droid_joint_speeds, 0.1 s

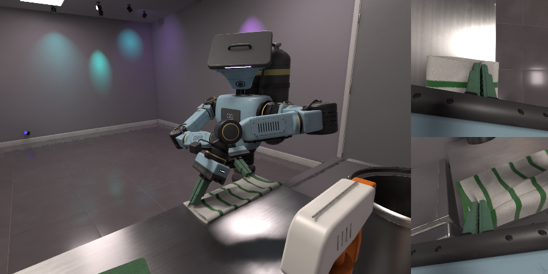R joints 67 -10 -83 91 -145 37 34, 343 331 930, 21 91 -35, 98 -22 0, 2. L joints 106 59 -108 89 -93 57 22, 586 363 932, 51 -9 -85, -18 -98 0, 2. Torso joints 181. Camera 913 848 1262, -59 -77 -25, -79 61 -3

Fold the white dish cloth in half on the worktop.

[-0.02, 0.00, -0.01, -0.02, -0.01, -0.02, -0.01, 0.96, -0.02, 0.01, -0.01, 0.00, -0.01, -0.02, 0.00, 0.95, 0.000]
